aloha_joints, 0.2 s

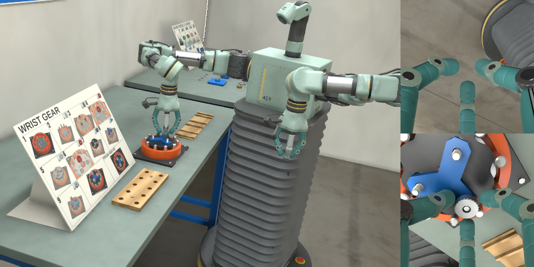R joints 93 60 -89 120 -124 113 -13, 418 -298 77, 0 0 -100, -82 -58 0, 32, tips 0 -24 146, 21 12 146, -21 12 146. L joints 114 40 -103 121 -104 100 -53, 409 165 141, 0 0 -100, -16 -99 0, 21, tips 0 18 146, 16 -9 147, -16 -9 147. Torso joints 315. Base. Camera 1569 496 676, -80 -45 -39, -52 84 11
[1.981, 0.701, -1.795, 2.105, -1.823, 1.753, -0.919, 0.15, 0.000, 0.018, 0.146, 0.016, -0.009, 0.147, -0.016, -0.009, 0.147, 1.630, 1.055, -1.556, 2.087, -2.166, 1.975, -0.229, 0.23, 0.000, -0.024, 0.146, 0.021, 0.012, 0.146, -0.021, 0.012, 0.146, 0.315, 0.000, 0.000, 0.000]

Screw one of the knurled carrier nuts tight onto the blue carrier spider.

[1.981, 0.702, -1.795, 2.105, -1.823, 1.753, -0.919, 0.15, 0.000, 0.018, 0.146, 0.016, -0.009, 0.146, -0.017, -0.009, 0.146, 1.696, 1.056, -1.641, 2.087, -2.122, 1.917, -0.848, 0.23, 0.000, -0.024, 0.146, 0.021, 0.012, 0.146, -0.022, 0.013, 0.146, 0.315, 0.000, 0.000, 0.000]
